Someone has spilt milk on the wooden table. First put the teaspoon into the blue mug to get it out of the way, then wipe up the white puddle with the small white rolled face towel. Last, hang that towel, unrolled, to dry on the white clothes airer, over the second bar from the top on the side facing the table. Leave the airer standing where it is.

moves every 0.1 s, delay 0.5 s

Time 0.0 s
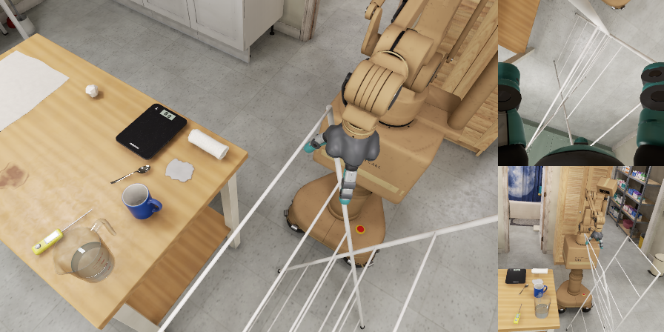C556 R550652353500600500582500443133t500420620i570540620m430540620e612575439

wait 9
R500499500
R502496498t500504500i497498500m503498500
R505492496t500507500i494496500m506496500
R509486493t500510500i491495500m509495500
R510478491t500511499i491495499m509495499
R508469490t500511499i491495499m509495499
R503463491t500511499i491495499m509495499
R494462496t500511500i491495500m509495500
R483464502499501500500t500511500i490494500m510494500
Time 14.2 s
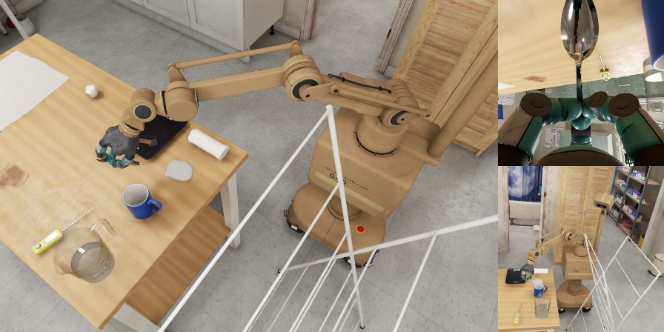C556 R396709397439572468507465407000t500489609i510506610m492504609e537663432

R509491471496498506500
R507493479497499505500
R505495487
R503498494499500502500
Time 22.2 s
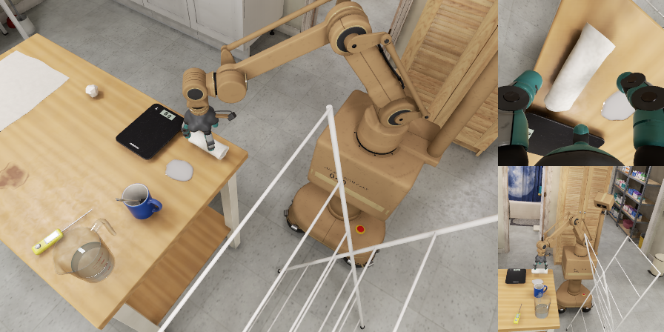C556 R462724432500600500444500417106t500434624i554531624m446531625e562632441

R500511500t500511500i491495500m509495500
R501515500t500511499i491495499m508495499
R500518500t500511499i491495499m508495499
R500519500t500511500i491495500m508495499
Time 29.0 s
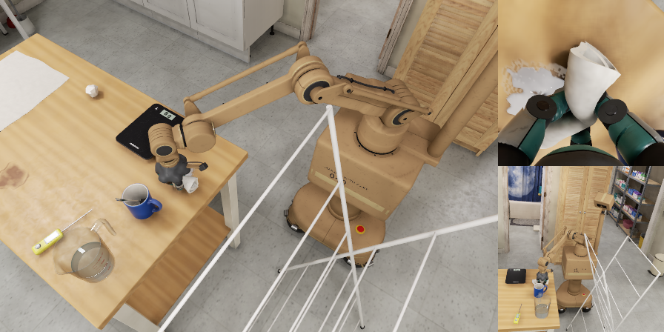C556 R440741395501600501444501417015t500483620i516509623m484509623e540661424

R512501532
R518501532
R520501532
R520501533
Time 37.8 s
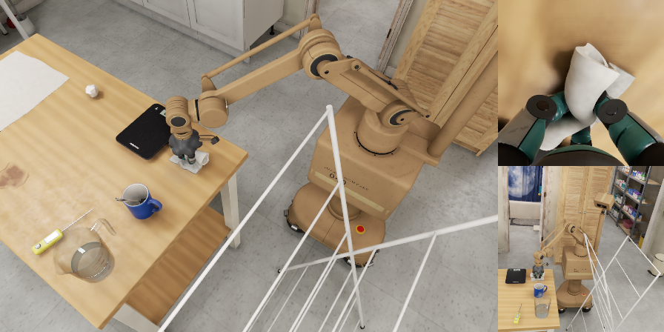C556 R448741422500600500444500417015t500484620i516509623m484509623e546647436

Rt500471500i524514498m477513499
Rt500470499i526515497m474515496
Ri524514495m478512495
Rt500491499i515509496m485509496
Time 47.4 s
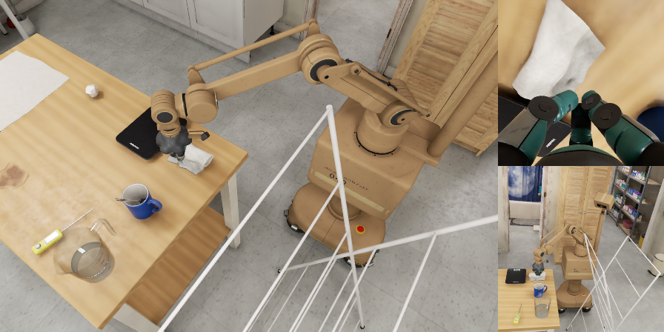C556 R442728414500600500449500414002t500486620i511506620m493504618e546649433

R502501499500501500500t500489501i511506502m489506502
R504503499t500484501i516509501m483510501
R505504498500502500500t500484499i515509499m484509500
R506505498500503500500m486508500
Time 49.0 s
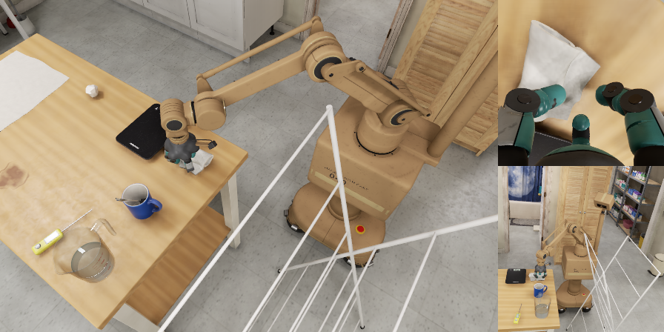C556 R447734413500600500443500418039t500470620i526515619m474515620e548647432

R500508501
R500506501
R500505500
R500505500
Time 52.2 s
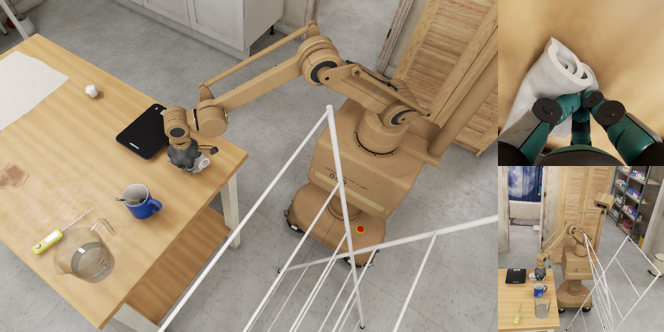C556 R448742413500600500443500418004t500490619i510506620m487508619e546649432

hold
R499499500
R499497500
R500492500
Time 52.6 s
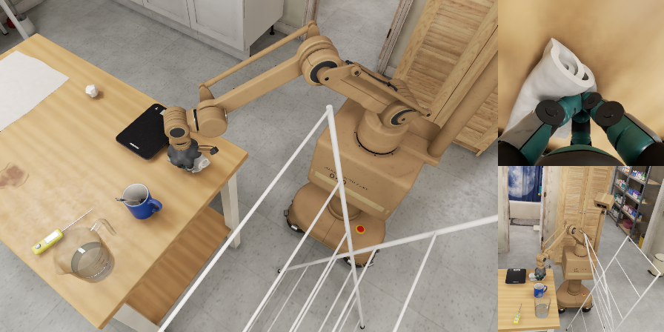C556 R448742413500600500443500418002t500491618i509505619m487507619e545649432

R501487500
R501483500
R500481500
R500480500
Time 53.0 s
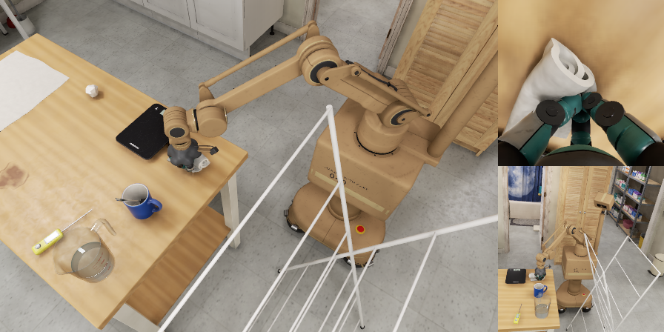C556 R448742413500600500443500418002t500491618i509505619m487507619e546649432

R500480500
R500483500
R500488500
R500494500
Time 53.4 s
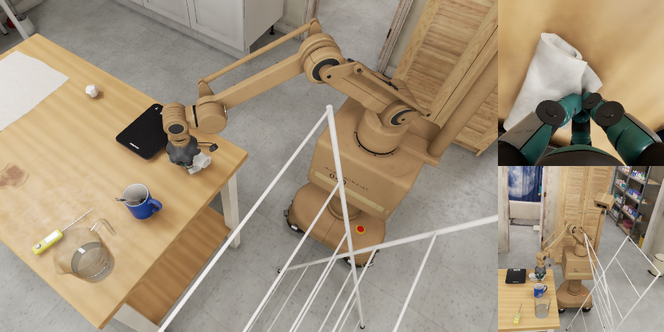C556 R448737413500600500443500418002t500491618i509505619m487507619e547647432

hold
hold
hold
hold
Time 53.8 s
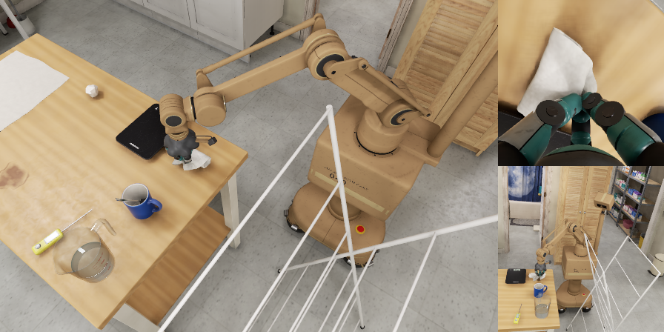C556 R448729413500600500443500418002t500491618i509505619m487507619e549645433

R501499500
R501496500e500496500
R500492500e500492500
R500487500e499487500
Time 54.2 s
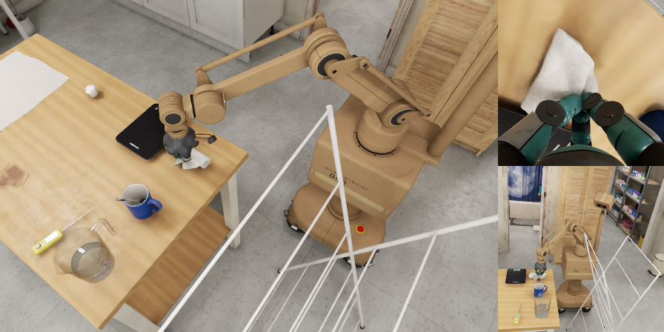C556 R448728413500600500443500418002t500491618i509505619m487507619e550644433

R500483500e500483500
R500480500e500480500
R500476500e500478500
R501473501e502477501
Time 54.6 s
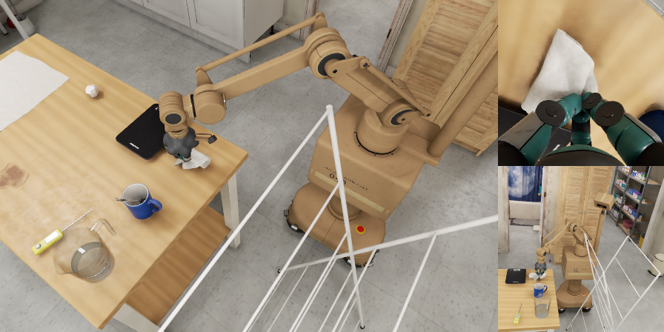C556 R448727413500600500443500418002t500491618i509505619m487507619e550644433

R501475501e501478501
R500477500e500479500
R500478500e500479500
R500480500e500480500
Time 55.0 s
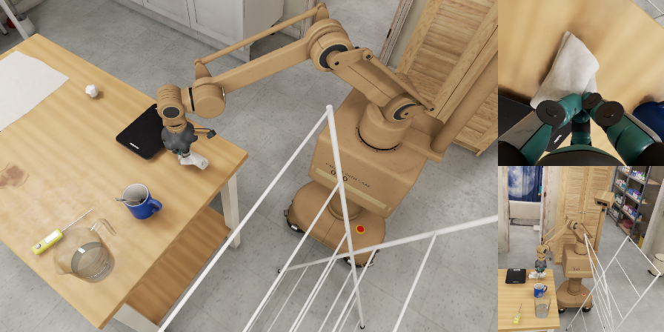C556 R448720413500600500443500418002t500491618i509505619m487507619e550637433

R501480500e500480500
R500480500e500480500
R500480500e500480500
R500479500e500479500
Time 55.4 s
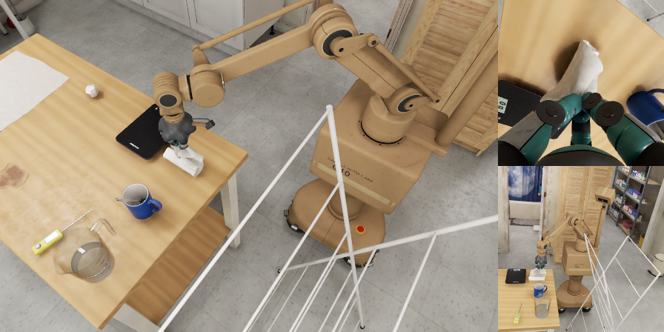C556 R448710413500600500443500418002t500491618i509505619m487507619e550627433

R501477500e500478500
R501478500e500479500
R500480500e500480500
R500479500e500479500
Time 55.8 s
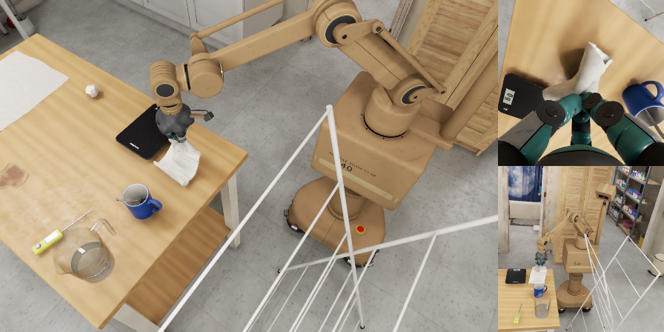C556 R448701413500600500443500418002t500491618i509505619m487507619e550618433

R500479500e500479500
R501478501e500479500
R500480501e500480500
R500480500e500480500
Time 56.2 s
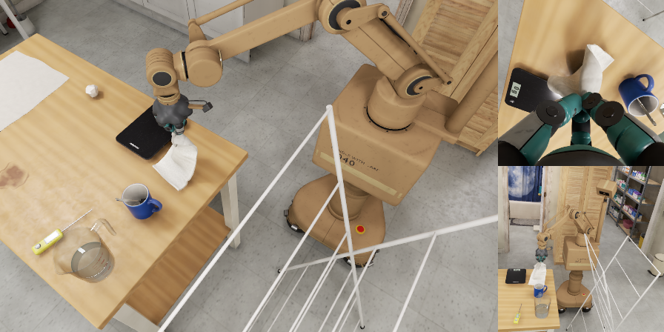C556 R448692413500600500443500418002t500491618i509505619m487507619e550609433

R500479500e500479500
R501477500e500478500
R501479500e500479500
R500480500e500480500
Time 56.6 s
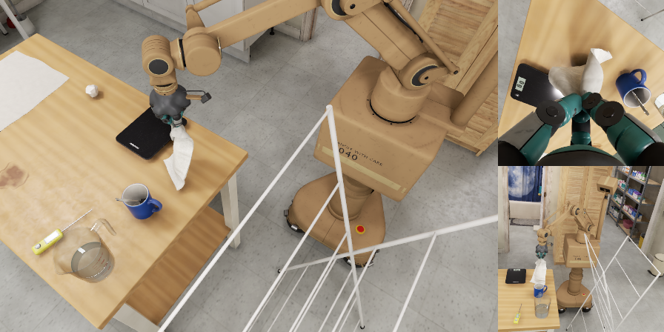C556 R448683413500600500443500418002t500491618i509505619m487507619e550600433

R500479500e500479500
R500478500e500479500
R501479500e500479500
R500481500e499480500
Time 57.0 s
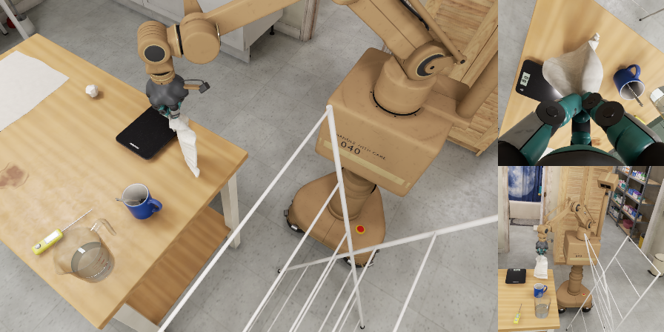C556 R448674413500600500443500418002t500491618i509505619m487507619e550591433

R500485500e498481500
R500489500e499486500
R501494500
hold
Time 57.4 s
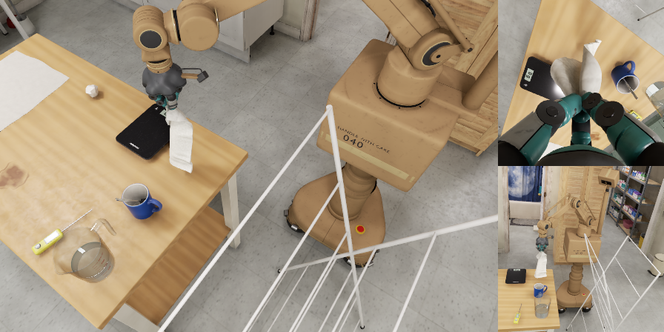C556 R448665413500600500443500418002t500491618i509505619m487507619e550582433

hold
R500498501
hold
hold
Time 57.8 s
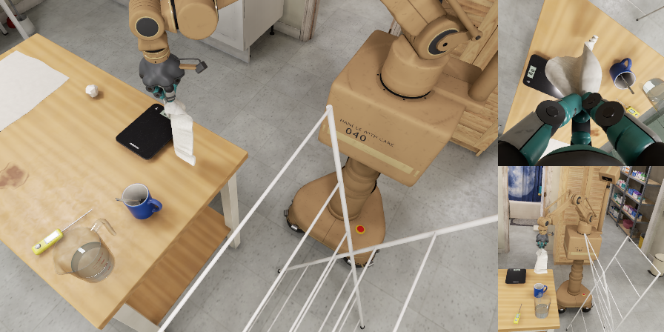C556 R448659413500600500443500418002t500491618i509505619m487507619e549574433

hold
hold
hold
hold
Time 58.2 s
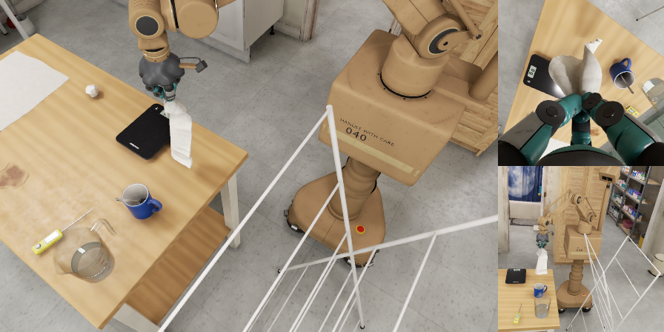C556 R448658413500600500443500418002t500491618i509505619m487507619e550574433

hold
hold
hold
hold
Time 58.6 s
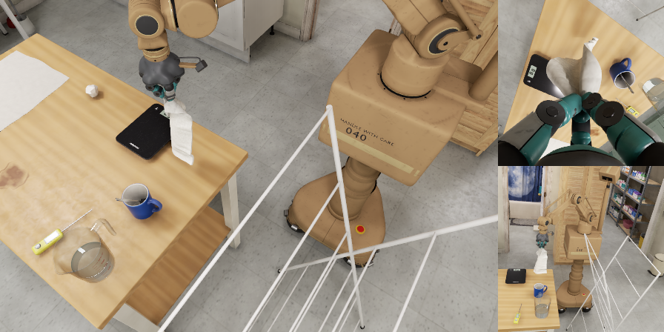C556 R448658413500600500443500418002t500491618i509505619m487507619e550574433

hold
hold
hold
hold
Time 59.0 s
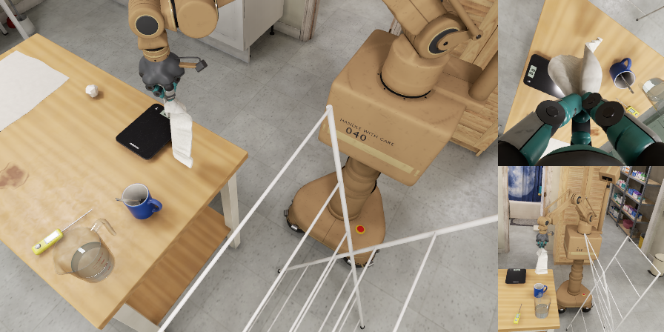C556 R448658413500600500443500418002t500491618i509505619m487507619e550574433

hold
hold
hold
hold
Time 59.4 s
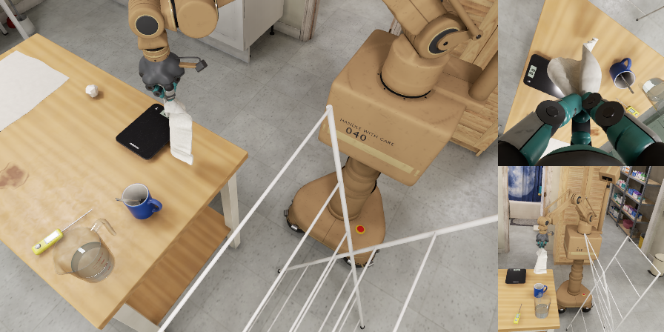C556 R448658413500600500443500418002t500491618i509505619m487507619e550574433

hold
hold
hold
hold
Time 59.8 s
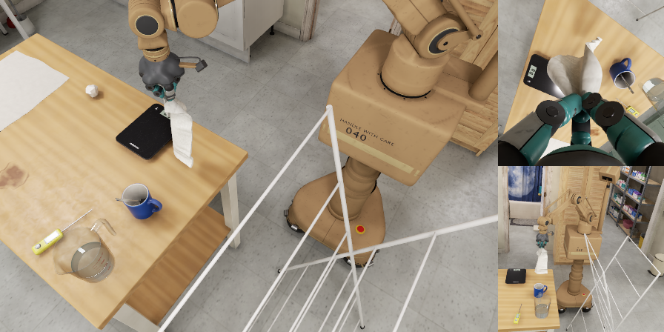C556 R448658413500600500443500418002t500491618i509505619m487507619e550574433

hold
hold
hold
hold
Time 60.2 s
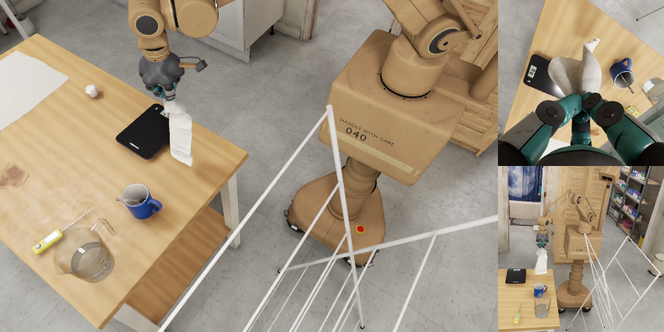C556 R448658413500600500443500418002t500491618i509505619m487507619e550574433

hold
hold
hold
hold
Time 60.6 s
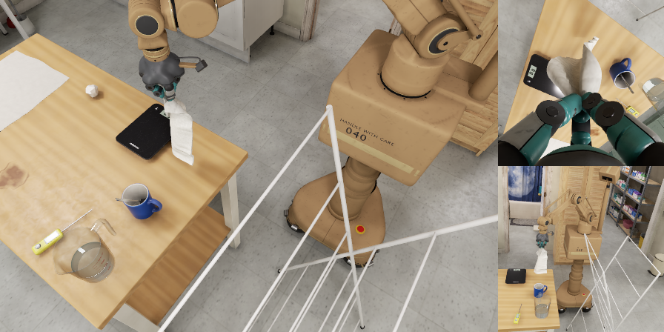C556 R448658413500600500443500418002t500491618i509505619m487507619e550574433

hold
hold
hold
hold
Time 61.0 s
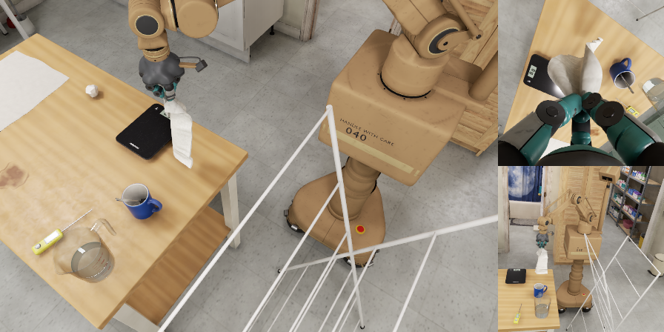C556 R448658413500600500443500418002t500491618i509505619m487507619e550574433

hold
hold
hold
hold
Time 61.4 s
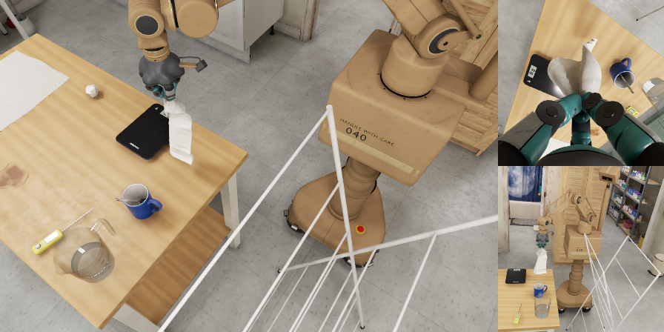C556 R448658413500600500443500418002t500491618i509505619m487507619e550574433

hold
R501497499500499500500
R503494497500497500500
R506490495500495500500
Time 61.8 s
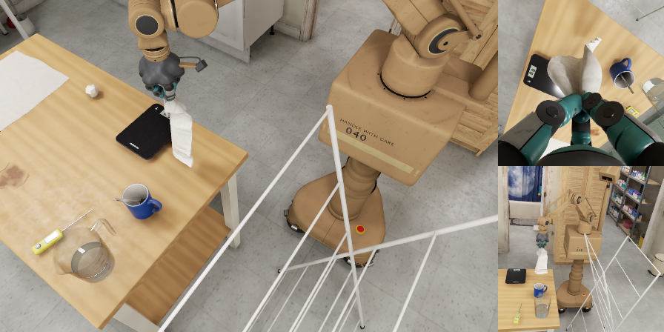C556 R448658413500600500443500418002t500491618i509505619m487507619e550574433

R508485493500493500500
R511479491501490500500
R513474488501487500500
R516470486501485500500
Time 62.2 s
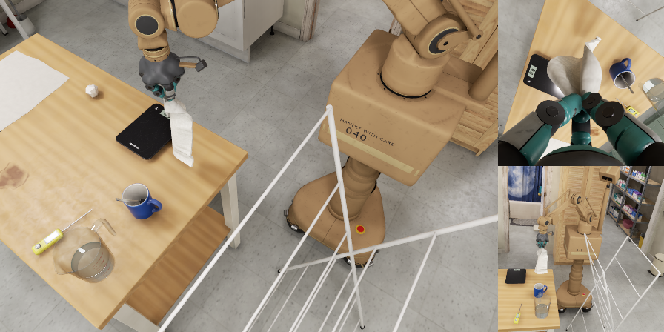C556 R448658413500600500443500418002t500491618i509505619m487507619e550574433

R518466484502483500500
R519464483502482500500
R519463483501481500500
R519463483501481499500
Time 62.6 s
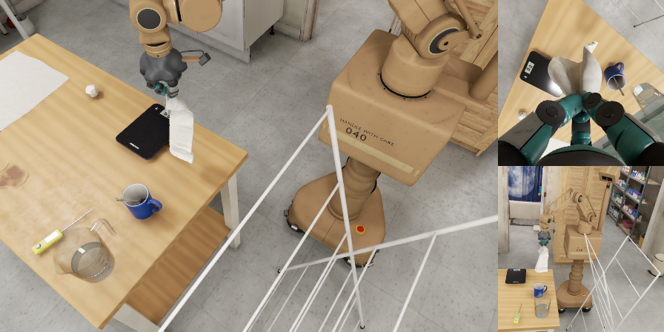C556 R451651410500600501452501412002t500491618i509505619m487507619e553570432

R519463483501482499500
R518463483501482500500
R518463483502481500500
R519463483502481500500
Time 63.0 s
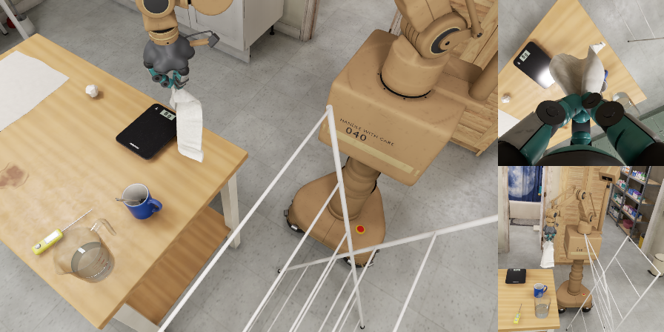C556 R458637403499600503475503403001t500492618i509505619m487507619e561564430

R519464483501482500500
R519463483501482500500
R519463483501481500500
R519463483501481500500
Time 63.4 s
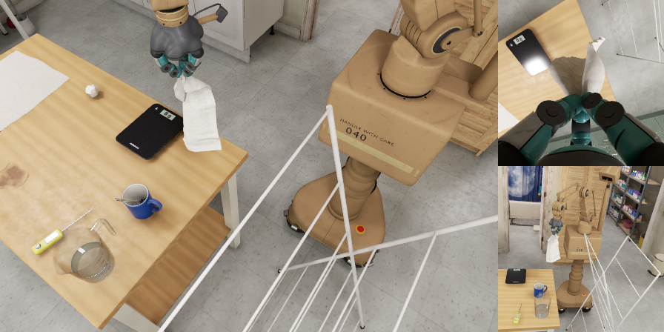C556 R466621396499600505503505400001t500492618i509505619m487507619e569558429

R519464483502481500500
R519463483502481500500
R519463482501482500500
R519464483501482499500
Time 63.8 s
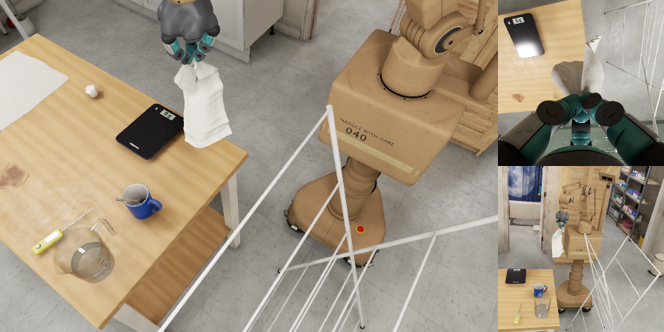C556 R474605388497600507530507405001t500492618i509505619m487507619e575555428

R519464483501481499500
R520465482501482500500
R521467482501482500500
R523471481501483500500
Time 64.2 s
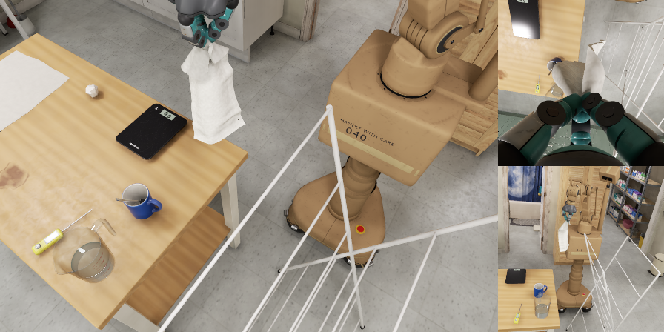C556 R482589380495600508556509418001t500492617i508505619m487507619e579554426

R524476480501484500500
R527481478501485500500
R530486477501485500500
R533491475501486500500
